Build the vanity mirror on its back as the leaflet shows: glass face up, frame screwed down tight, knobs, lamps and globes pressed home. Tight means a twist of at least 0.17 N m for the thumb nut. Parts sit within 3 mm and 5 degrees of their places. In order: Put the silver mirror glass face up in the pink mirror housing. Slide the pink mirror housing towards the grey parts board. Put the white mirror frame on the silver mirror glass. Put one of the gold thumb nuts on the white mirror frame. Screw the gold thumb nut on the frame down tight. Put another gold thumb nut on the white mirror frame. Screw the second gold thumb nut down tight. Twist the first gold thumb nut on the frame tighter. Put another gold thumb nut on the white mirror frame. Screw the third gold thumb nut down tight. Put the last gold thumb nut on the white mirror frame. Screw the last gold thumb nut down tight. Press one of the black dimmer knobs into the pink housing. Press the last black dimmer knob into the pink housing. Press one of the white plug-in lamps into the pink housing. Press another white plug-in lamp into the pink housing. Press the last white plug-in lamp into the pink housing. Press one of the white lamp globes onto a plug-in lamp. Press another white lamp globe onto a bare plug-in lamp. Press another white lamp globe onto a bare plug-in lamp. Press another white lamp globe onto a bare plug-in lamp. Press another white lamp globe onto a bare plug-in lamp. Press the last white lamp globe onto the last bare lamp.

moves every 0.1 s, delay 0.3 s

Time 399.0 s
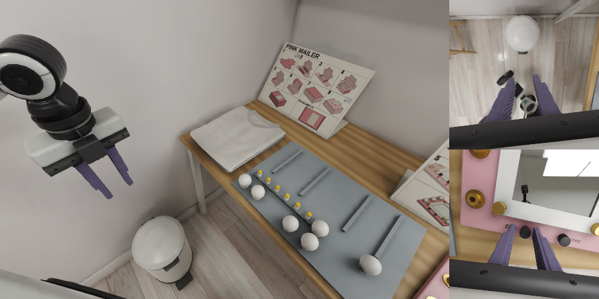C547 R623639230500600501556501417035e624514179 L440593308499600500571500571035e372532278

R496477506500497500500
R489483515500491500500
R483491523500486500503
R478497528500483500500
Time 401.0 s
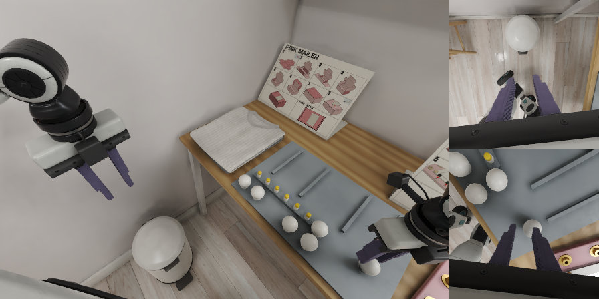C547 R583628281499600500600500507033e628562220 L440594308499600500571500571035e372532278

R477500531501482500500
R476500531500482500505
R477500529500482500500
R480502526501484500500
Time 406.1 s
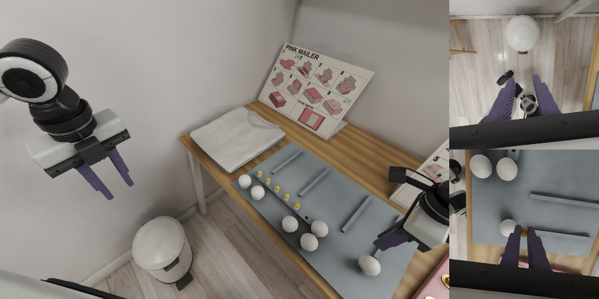C547 R599625284499600501579500562013e631553213 L440594308500600500571500571035e372532277

R540500472
R539500472
R539501473
R540501472
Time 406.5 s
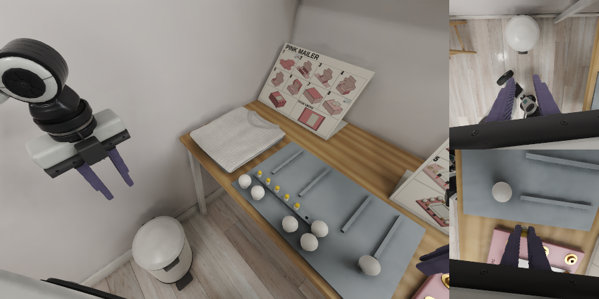C547 R616625271499600501579500562013e632540197 L440594308500600500571500571035e372532278

R540501471
R539501472e494484483
R539500472
R540499472
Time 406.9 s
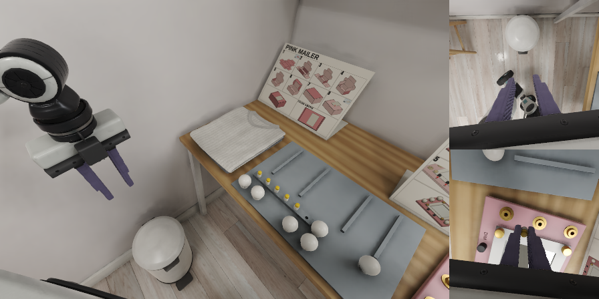C547 R634626258499600500579501562013e630529187 L440594308500600500571500571035e372532277

R540500471
R539501472
R539500473
R539500472
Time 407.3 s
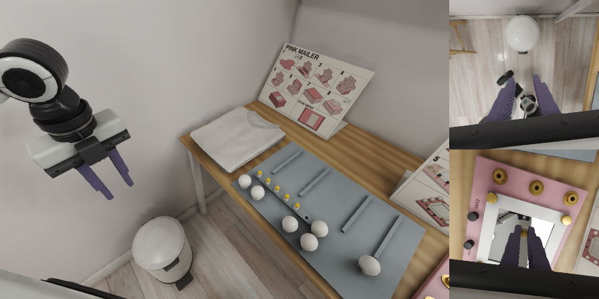C547 R649626247499600501579501562013e628525183 L440594308500600500571500571035e372532278

R540500472
R540500472
R540500472
R539501473
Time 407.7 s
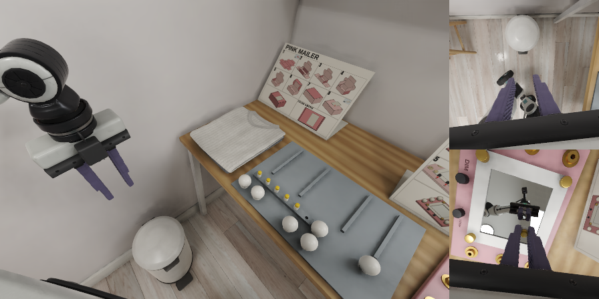C547 R668626233499600501579501562013e627523181 L440594308500600500571500571035e372532277

R534504475
R528506480
R517508488
R507509496
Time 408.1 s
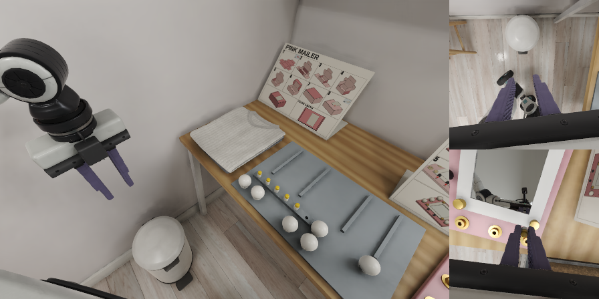C547 R686626220498600501579501562013e629528185 L440594308500600500571500571035e372532277

R501506499
R500502500
hold
hold
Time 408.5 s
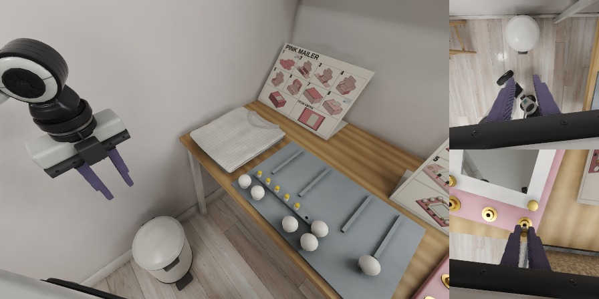C547 R692630216499600501579501562013e630531187 L440594308500600500571500571035e372532277

R500502500
R500505500
R501509500
R501511499
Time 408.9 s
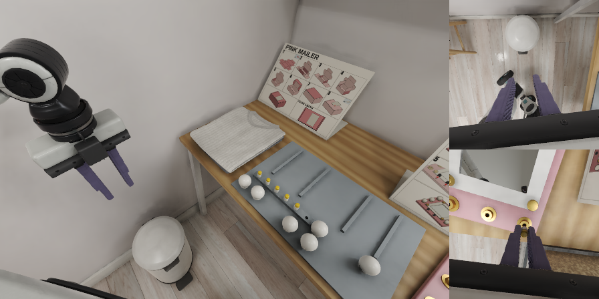C547 R692630216499600500579500562013e630532187 L440594308499600500571500571035e372532278

R501510499
R500507500500500499500
R500506500
R501505500
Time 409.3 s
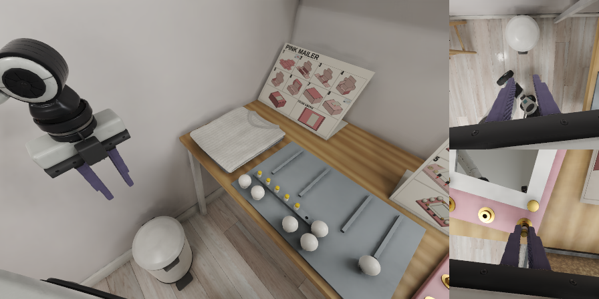C547 R692634216499600500579501562013e630534189 L440594308499600500571500571035e372532278

R500504501
R500503500
hold
hold
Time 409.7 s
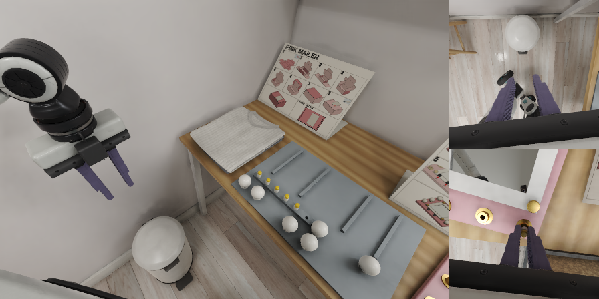C547 R692636216500600500579500562013e631535190 L440594308499600500571500571035e372532278

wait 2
R500502500
R500503500
R500504500
R500504500
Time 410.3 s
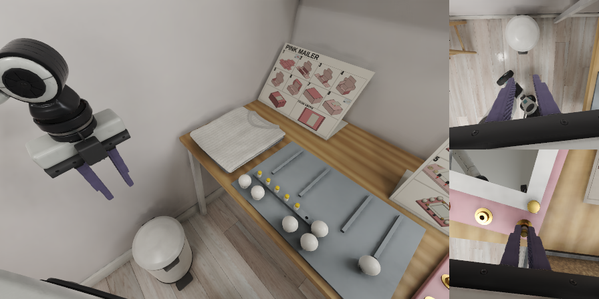C547 R692637216500600500579500562013e631535190 L440594308499600500571500571035e372532278

R500505500
R500505501
R500506501
hold
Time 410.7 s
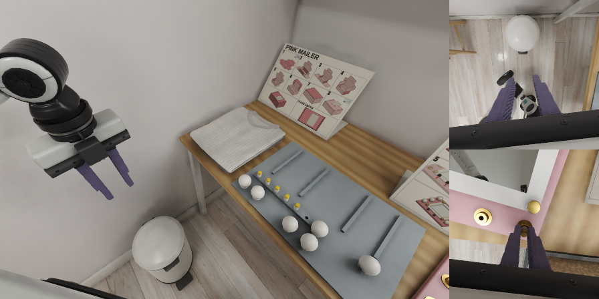C547 R692638216500600500579500562013e631535190 L440594308500600500571500571035e372532278

hold
R500505501
R500504501
R500502501
R500501501
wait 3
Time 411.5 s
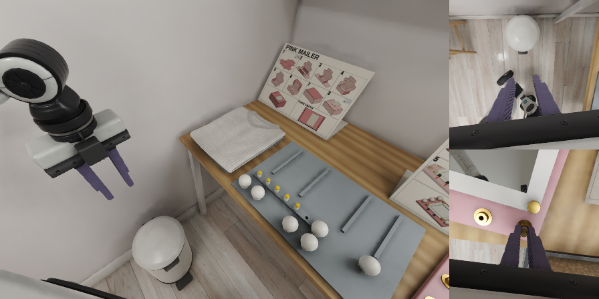C547 R692638216500600500579500562013e631536190 L440594308500600500571500571035e372532278

R500502501
R500504501
R500505501
R500507501
R500508500
R500509500
hold
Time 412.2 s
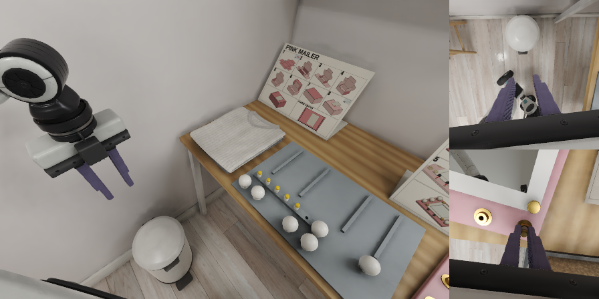C547 R692638216500600500579500562013e631536190 L440594308500600500571500571035e372532278

R500510501
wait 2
R500509500
R500508500
R500507500
R500505501
R500504501
R500502501
R500501500
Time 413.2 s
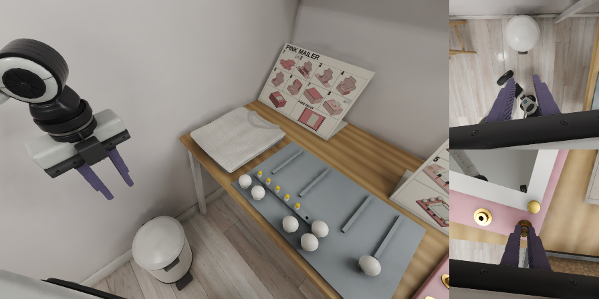C547 R693638216500600501579500561013e631536190 L440594308500600500571500571035e372532278

R500500500
R500499500
R500498501
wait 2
R500498501500500500517
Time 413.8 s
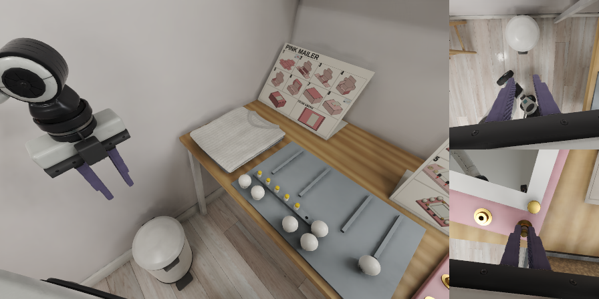C547 R692638216500600500579500562013e631535190 L440593308499600500571500571035e371532278

hold
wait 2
R500499499
hold
R500497499
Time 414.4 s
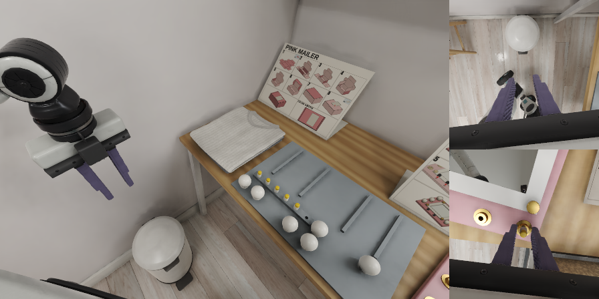C547 R692637216500600500579500562030e631535190 L440594308500600500571500571035e372532278

R500491499
R499485500
R497479502
R488480509
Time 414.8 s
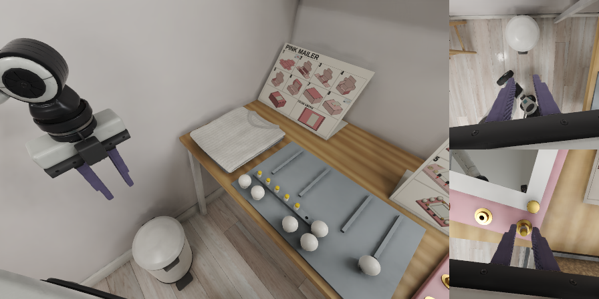C547 R692636216500600500579500562030e631534189 L440594308499600500571500571035e372532278

R474487519e494486486
R464494526e494488487
R462497529e496490491
R462499528
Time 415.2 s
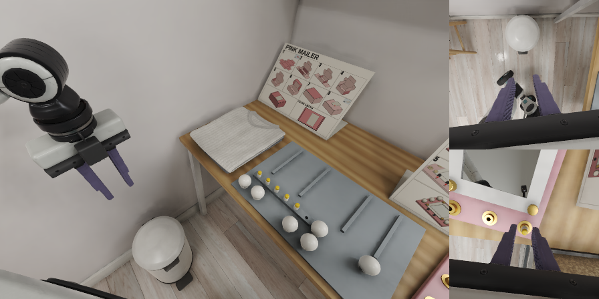C547 R686627220500600500579500562030e629527184 L440593308499600500571500571035e372532278

R461501528
R461501528
R461499529
R460500529
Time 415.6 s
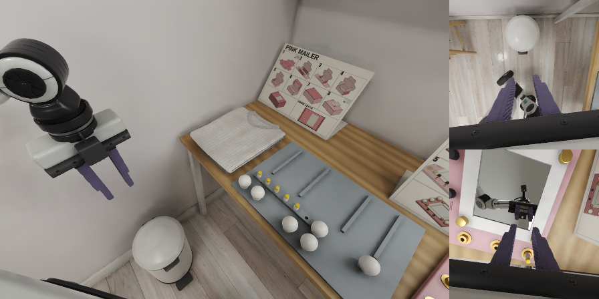C547 R669628233500600500579500562030e627524182 L440594308499600500571500571035e372532278

R461500529
R461500529
R461501528
R461501528
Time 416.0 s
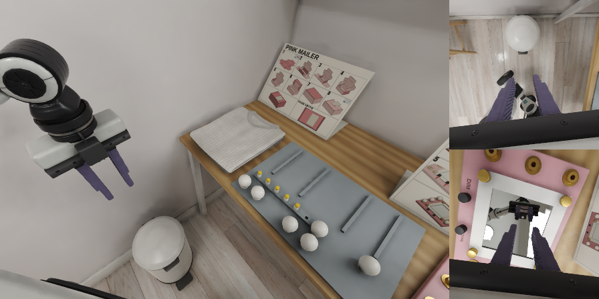C547 R652627246500600500579500562030e628525184 L440594308499600500571500571035e372532278

R460500529
R460500529
R460501529
R460500529
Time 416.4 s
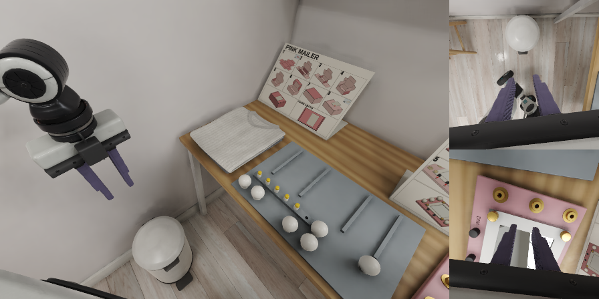C547 R635627259500600500579500562030e631532189 L440594308499600500571500571035e372532278

R461500529
R461500529
R460501529
R460501529
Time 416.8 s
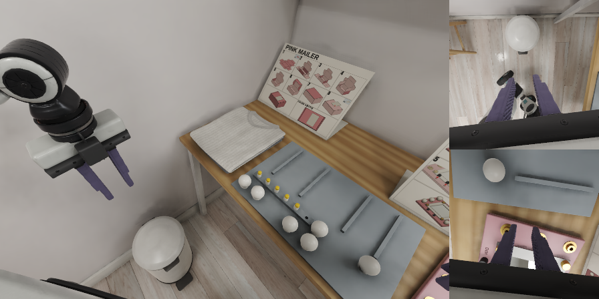C547 R617627272500600500579500562030e632544200 L440594308499600500571500571035e372532278

R461501528
R462500528
R461500529e487519541
R461500529
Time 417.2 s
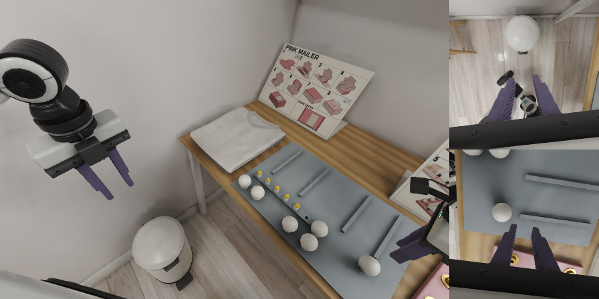C547 R600628285500600500579500562030e630557216 L440594308499600500571500571035e372532278

R461499529
R461500528
R461500528
R461500528
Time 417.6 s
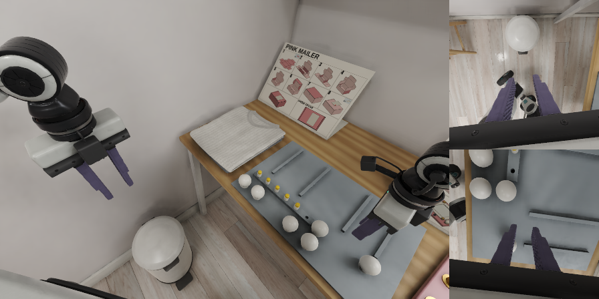C547 R585627297500600500579500562030e625563230 L440593308499600500571500571035e372532278

R461500529
R464502527
R468504524
R477507517
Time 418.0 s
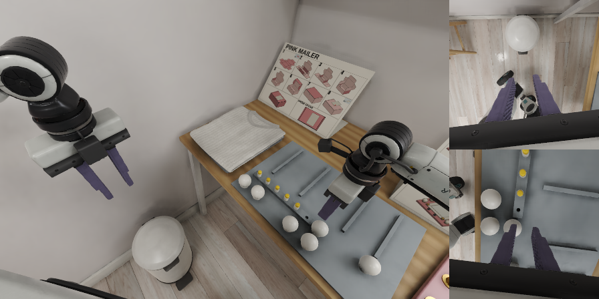C547 R567627309500600500579500562030e614568248 L440593308499600500571500571035e372532278

R489510507
R498508501
hold
R500501500
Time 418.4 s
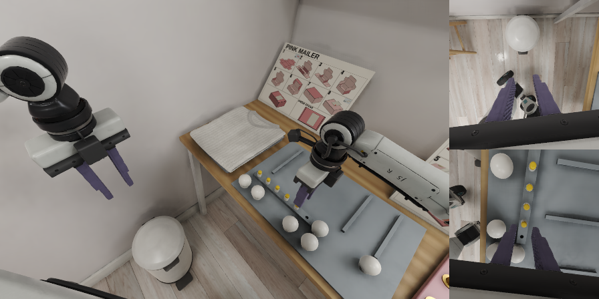C547 R555630319500600500579500562030e602570261 L440593308499600500571500571035e372532278

hold
hold
R500504500
R500508501
R500512501
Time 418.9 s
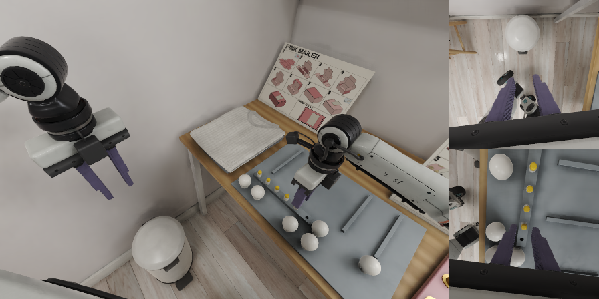C547 R555631319500600500579500562030e602570260 L440593308499600500571500571035e372532278

R500513501
R500514500
R500513500
R500510500
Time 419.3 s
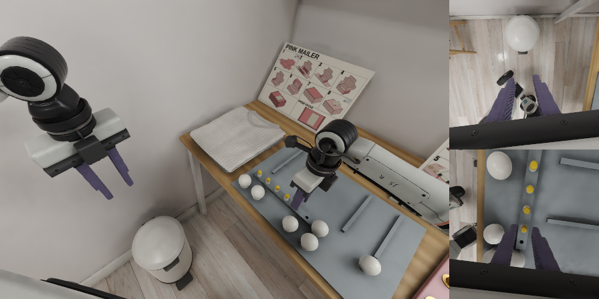C547 R555635319500600500579500562030e602572260 L440593308499600500571500571035e372532278

R500506500
R500503500
hold
hold
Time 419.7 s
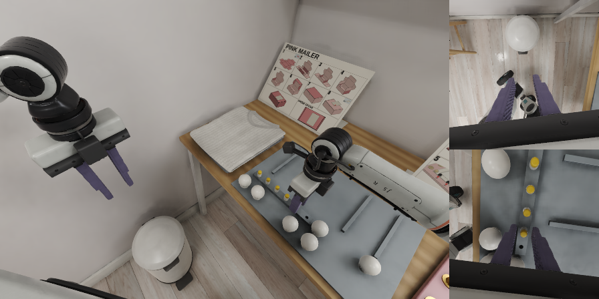C547 R555640319500600500579500562030e601573259 L440593308499600500571500571035e372532278

R500500500500500500470
hold
hold
hold
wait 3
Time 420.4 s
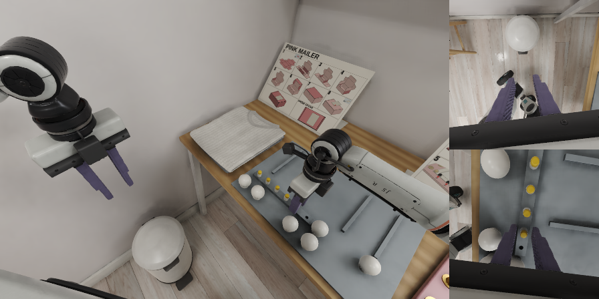C547 R555640319500600500579500562014e601574259 L440593308499600500571500571035e372532278

hold
R500495500
R500488500
R500480500
R500475499
R503474497
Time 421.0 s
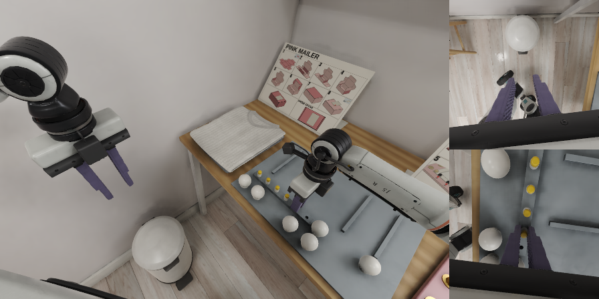C547 R555639319500600500579500562013e601573259 L440593308499600500571500571035e372532278

R508475493
R519484482
R530492472
R535498467
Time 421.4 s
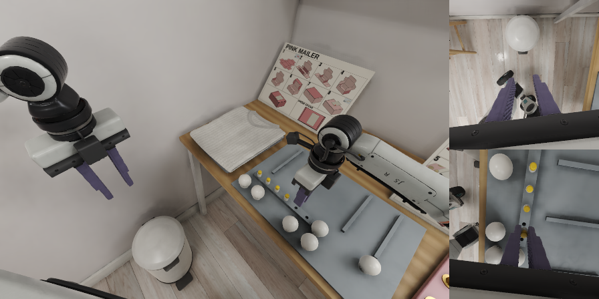C547 R556628318500600501579500562013e604569259 L440593308500600500571500571035e372532278

R536500465
R536500466
R536500466
R535500466
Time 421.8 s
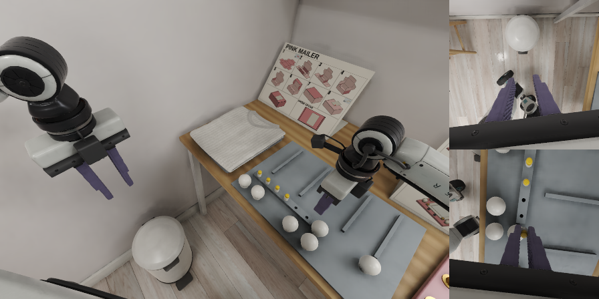C547 R569625305499600501579500562013e617566244 L440593308500600500571500571035e371532278

R535500466
R536500466
R536500466
R536500467
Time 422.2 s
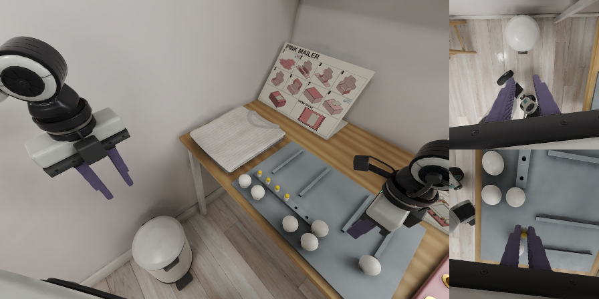C547 R585625290500600501579500562013e628560225 L440593308500600500571500571035e372532277

R536500467
R536500467
R536500467
R536500467
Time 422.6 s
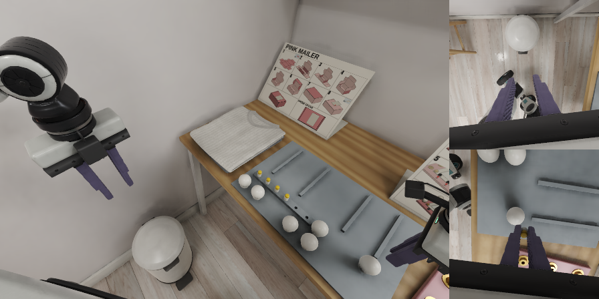C547 R599625277500600500579500562013e632551209 L440593308500600500571500571035e372532278

R536500467
R536500467
R537501467
R537500467
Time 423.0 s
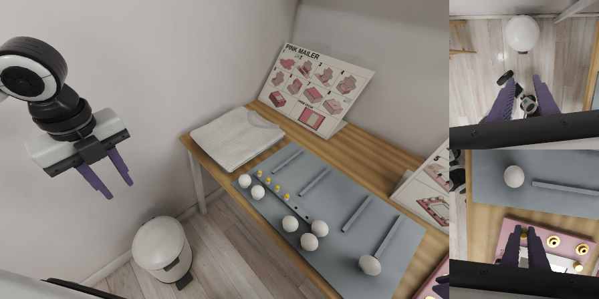C547 R615625262499600500579500562013e631535192 L440593308500600500571500571035e372532278

R536499467
R535499466e489483483
R535499465
R536500466
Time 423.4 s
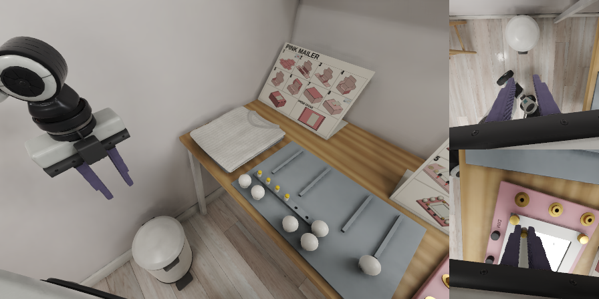C547 R631625247499600500579500562013e626521181 L440593308500600500571500571035e372532278

R536501466
R535500467
R535500466
R536500466
